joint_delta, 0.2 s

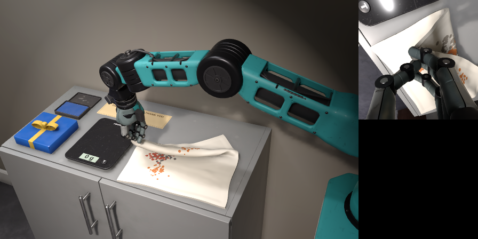R joints 0 66 45 16 69 90, 678 -44 900, -2 -10 -100, -25 -96 10, 0, tips 0 -3 120, 19 -5 121, 0 6 125, -19 -5 121. Camera 139 711 1622, 37 -72 -59, -90 -42 -6

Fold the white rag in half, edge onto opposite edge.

R486514466544526507500t500505498i500500500m500490495r500500500
